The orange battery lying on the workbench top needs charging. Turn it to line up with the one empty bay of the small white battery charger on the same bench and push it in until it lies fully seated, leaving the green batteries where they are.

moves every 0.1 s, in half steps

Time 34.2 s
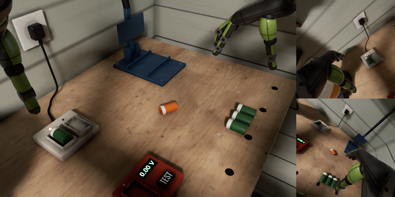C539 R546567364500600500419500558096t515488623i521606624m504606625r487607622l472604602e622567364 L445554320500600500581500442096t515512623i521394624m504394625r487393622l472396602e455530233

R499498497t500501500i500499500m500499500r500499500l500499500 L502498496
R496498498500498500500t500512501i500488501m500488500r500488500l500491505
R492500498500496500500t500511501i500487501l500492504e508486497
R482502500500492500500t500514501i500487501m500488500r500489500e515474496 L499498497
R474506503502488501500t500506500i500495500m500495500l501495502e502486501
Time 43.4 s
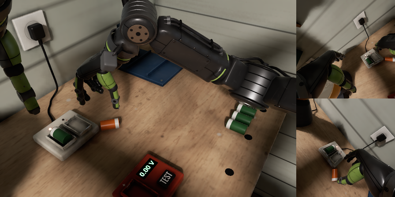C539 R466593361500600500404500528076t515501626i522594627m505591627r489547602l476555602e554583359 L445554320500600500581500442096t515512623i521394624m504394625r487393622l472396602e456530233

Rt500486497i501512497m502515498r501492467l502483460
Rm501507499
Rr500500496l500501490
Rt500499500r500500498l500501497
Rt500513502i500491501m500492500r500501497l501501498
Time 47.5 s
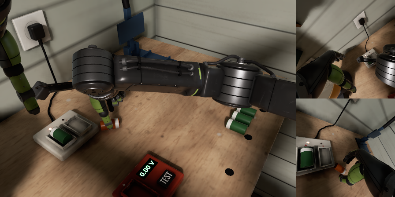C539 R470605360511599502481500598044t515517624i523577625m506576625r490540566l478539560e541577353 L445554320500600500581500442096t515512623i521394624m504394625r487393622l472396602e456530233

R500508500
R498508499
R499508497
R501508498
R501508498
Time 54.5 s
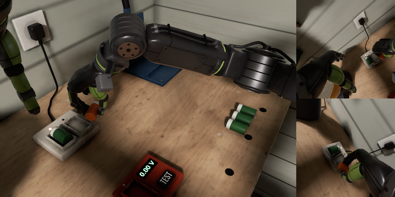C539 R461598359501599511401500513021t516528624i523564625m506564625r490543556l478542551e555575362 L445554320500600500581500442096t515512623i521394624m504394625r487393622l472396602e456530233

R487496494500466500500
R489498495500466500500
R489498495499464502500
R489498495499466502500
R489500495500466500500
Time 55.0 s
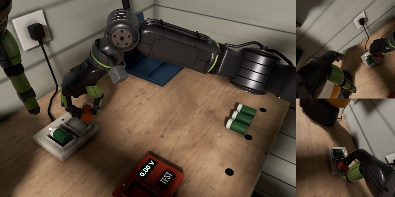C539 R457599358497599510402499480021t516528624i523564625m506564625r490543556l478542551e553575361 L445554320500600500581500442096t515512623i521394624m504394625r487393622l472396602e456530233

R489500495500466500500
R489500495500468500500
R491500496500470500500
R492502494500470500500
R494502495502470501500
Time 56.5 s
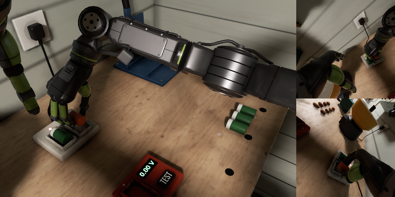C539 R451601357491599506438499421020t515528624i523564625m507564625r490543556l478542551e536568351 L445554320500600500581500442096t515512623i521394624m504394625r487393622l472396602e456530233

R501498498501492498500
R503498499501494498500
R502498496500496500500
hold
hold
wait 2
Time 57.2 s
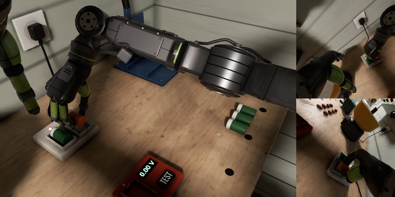C539 R451601357491599506442500419020t515528624i523564625m507564625r490543556l478542551e534567350 L445554320500600500581500442096t515512623i521394624m504394625r487393622l472396602e456530233

hold
R505498498
hold
hold
hold
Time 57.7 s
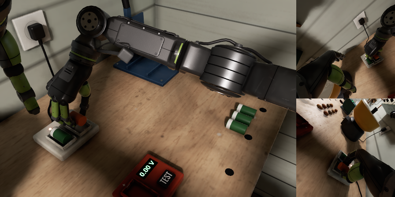C539 R451602357491599506441500419020t515528624i523564625m507564625r490543556l478542551e535567350 L445554320500600500581500442096t515512623i521394624m504394625r487393622l472396602e456530233

hold
R503498495
R503500495
R503502495
R504502495
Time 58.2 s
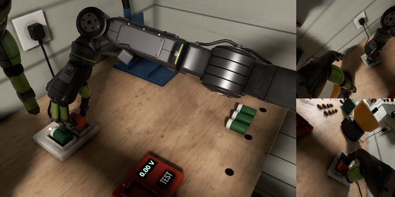C539 R451602356491599506441500419020t515528624i523564625m507564625r490543556l478542551e535568350 L445554320500600500581500442096t515512623i521394624m504394625r487393622l472396602e456530233

R504504497
R503504499
R502504496
R502502496
R502502496
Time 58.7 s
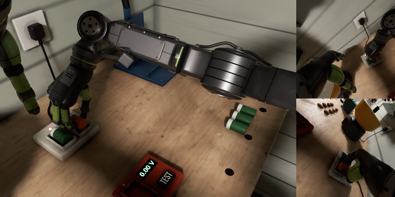C539 R451604356491599506441500419020t515528624i523564625m507564625r490543556l478542551e535569350 L445554320500600500581500442096t515512623i521394624m504394625r487393622l472396602e456530233

R502502496
R502504496
R503498499t501512497i500495499
R503496499
R502498496
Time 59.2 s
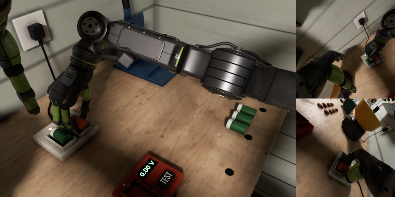C539 R451604356491599505441499419021t515528624i524563625m507564625r490543556l478542551e535569350 L445554320500600500581500442096t515512623i521394624m504394625r487393622l472396602e456530233

hold
hold
hold
Rt501510498i499496499m500496499
Rt500503500i500499500m500499500
Rt500499500i500501500m500501500
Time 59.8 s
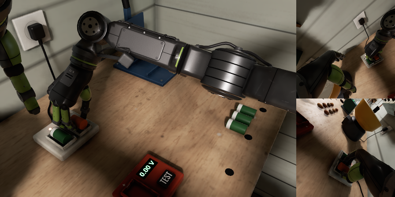C539 R451604356491599506441500419021t515527624i523563625m507564625r490543556l478542551e535569350 L445554320500600500581500442096t515512623i521394624m504394625r487393622l472396602e456530233

Rt500497500i500504500m500503500
Rm500504500
Rt500498500m500503500
Rt500499500i500503501
hold
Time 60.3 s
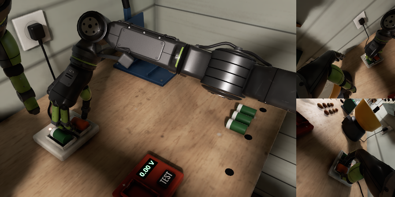C539 R451604356491599506441500419029t514524624i523567626m507568625r490543556l478542551e535569350 L445554320500600500581500442096t515512623i521394624m504394625r487393622l472396602e456530233

Rt501501500i500503500m500501500r500498502l500499501
Rr500499504
Rm500501500
Rr500500502l501500501
Rl501500501
Rl501500501
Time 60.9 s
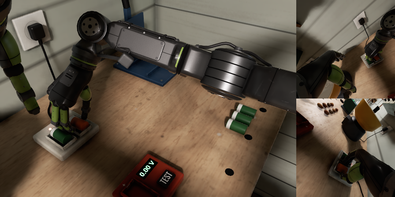C539 R451604356491599506441500419030t515524624i523570625m507569625r490541560l478541552e535569350 L445554320500600500581500442096t515512623i521394624m504394625r487393622l472396602e456530233

R504494497l500500502
R504488497
R503482499r500500501
R504480502t500499500r500500502l501499503
R506482505l501499504
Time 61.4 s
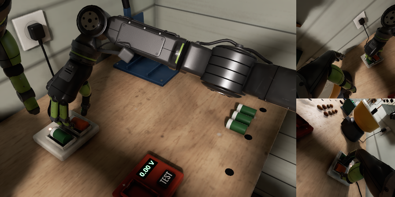C539 R451601356491599506441500419030t515524624i523570625m507569625r490541561l478540555e535568351 L445554320500600500581500442096t515512623i521394624m504394625r487393622l472396602e456530233

R509482509r500500502
R510484511m500501500r500500502l500499502
R509488513r500500502l500500502
R509494513r500500502
R508498511
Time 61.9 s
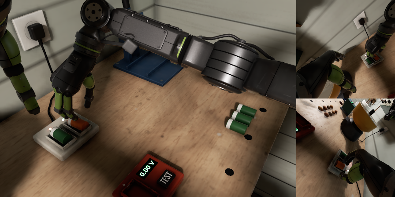C539 R453598360491599506441500419031t515524624i523570625m507570625r490541564l478539559e536565351 L445554320500600500581500442096t515512623i521394624m504394625r487393622l472396602e456530233

R507500508r500499501
R505502504r500499501
R502504501
Rr500500501
R502500496
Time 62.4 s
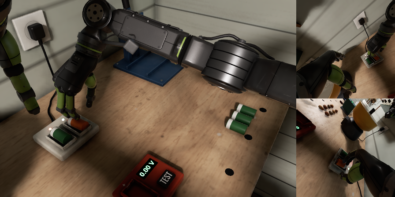C539 R454599362491599506441500419031t515524624i523570625m507570625r490540566l478540559e536565351 L445554320500600500581500442096t515512623i521394624m504394625r487393622l472396602e456530233

hold
hold
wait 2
R502500496
hold
R504500497
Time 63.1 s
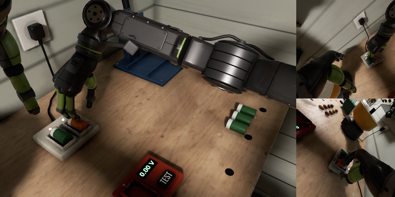C539 R454600362492599506441500419031t515524624i523570625m507570625r490540566l478540559e536566351 L445554320500600500581500442096t515512623i521394624m504394625r487393622l472396602e456530233

R504500497
R504500497
R502500496
R504500497
R504502497
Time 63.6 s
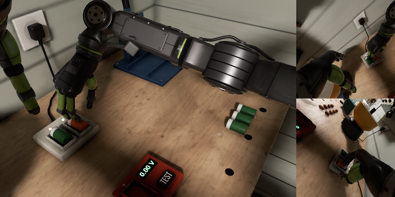C539 R454600361491599506441499419031t515524624i523569625m507570625r490540566l478540559e536566352 L445554320500600500581500442096t515512623i521394624m504394625r487393622l472396602e456530233

Ri501501500
R504504497
hold
R504506497i501501501
hold
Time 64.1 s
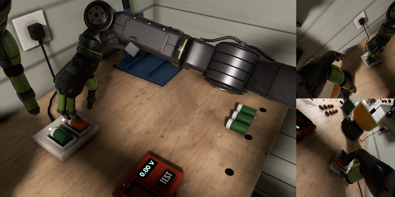C539 R454600361491599505441499419030t515524624i524569625m507570625r490540566l478540559e537567352 L445554320500600500581500442096t515512623i521394624m504394625r487393622l472396602e456530233

R503508499
R503498499500500500500i500502501
Ri500503501
hold
hold
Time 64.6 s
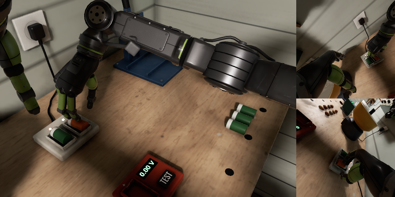C539 R454600361491599505441498419031t515524624i524570626m507570625r490540566l478540559e537567352 L445554320500600500581500442096t515512623i521394624m504394625r487393622l472396602e456530233

hold
hold
R503494499503500499500t500493500i500509499m499507500
R503488499t500481500i500524499m499519500
R505480498500502500500t500477500i500527498m500523500
R512472497500504500500i500516500
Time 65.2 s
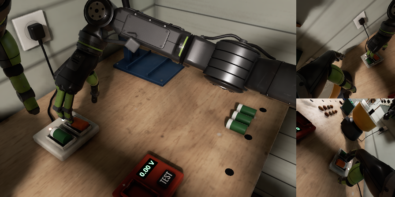C539 R455597362491599506440499420073t515505624i524595625m506590625r490540566l478540559e537566352 L445554320500600500581500442096t515512623i521394624m504394625r487393622l472396602e456530233

R519468498500508500500t500491500i500504500
R525468499500512500500i500498501m500502500
R535464501500516500500
R543462503500520500500i500499500
R552462503500524500500
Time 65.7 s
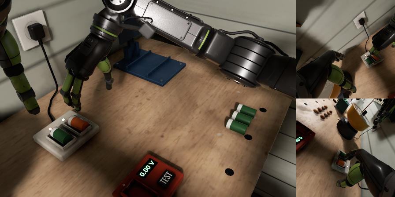C539 R464588363492599507429500429080t515499624i524594626m506594625r490540566l478540559e547568359 L445554320500600500581500442096t515512623i521394624m504394625r487393622l472396602e456530233

R556464503501528498500
R558468504501528498500
R557472506500526500500
R557474506500524500500
R554478504498522499500
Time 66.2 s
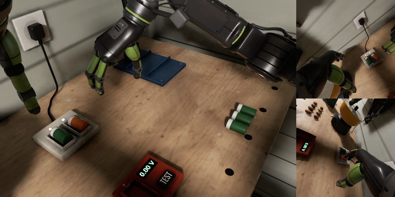C539 R480580365494599510414500449080t515499624i524594625m506594625r490540566l478540559e563570367 L445554320500600500581500442096t515512623i521394624m504394625r487393622l472396602e456530233

R549482504498518499500
R545488504501514498500
R538492505501510498500e538494509
R529494505500506500500
R520494501
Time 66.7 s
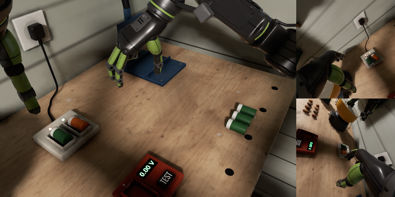C539 R490578366496599510409500459080t515499624i524594625m506594625r490540566l478540559e575569370 L445554320500600500581500442096t515512623i521394624m504394625r487393622l472396602e456530233

R514494498
hold
hold
hold
hold
hold
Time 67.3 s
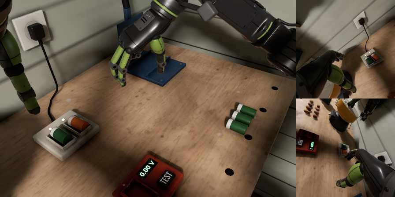C539 R491578367496599510409500459080t515499624i524594625m506594625r490540566l478540559e576569370 L445554320500600500581500442096t515512623i521394624m504394625r487393622l472396602e456530233

hold
R499498497
hold
R500498496
hold
hold
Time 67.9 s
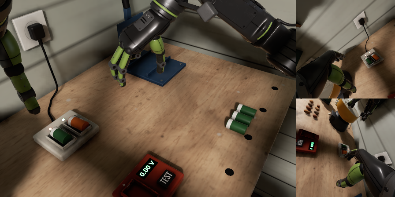C539 R491578366496599510409500459080t515499624i524594625m506594625r490540566l478540559e576569370 L445554320500600500581500442096t515512623i521394624m504394625r487393622l472396602e456530233

hold
hold
hold
hold
hold
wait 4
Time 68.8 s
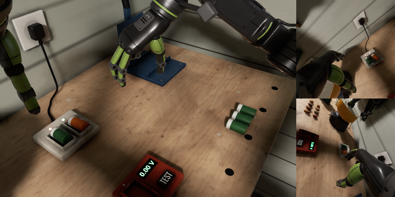C539 R491578366496599510409500459080t515499624i524594625m506594625r490540566l478540559e576569370 L445554320500600500581500442096t515512623i521394624m504394625r487393622l472396602e456530233

hold
hold
hold
hold
hold
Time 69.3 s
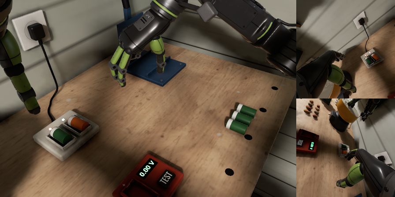C539 R491578366496599510409500459080t515499624i524594625m506594625r490540566l478540559e576569370 L445554320500600500581500442096t515512623i521394624m504394625r487393622l472396602e456530233

done
